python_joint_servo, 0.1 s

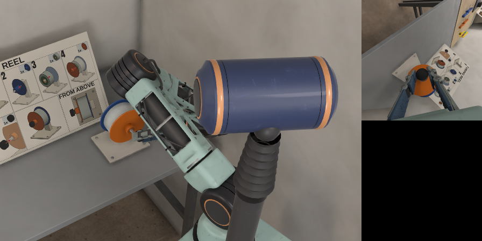R joints -2 63 -55 132 120 93 -105, 465 -176 893, 75 27 -60, 20 78 59, 34. Torso joints 380. Base. Camera -378 739 2218, 43 -56 -71, -75 -66 7
arm.servo_j([-0.036, 1.100, -0.962, 2.307, 2.098, 1.616, -1.828])
arm.gripper.move(0.034)
torso.move(0.380)
base.move(0.000, 0.000, 0.000)

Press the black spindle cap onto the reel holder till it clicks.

arm.servo_j([-0.034, 1.101, -0.960, 2.307, 2.100, 1.616, -1.828])
arm.gripper.move(0.025)
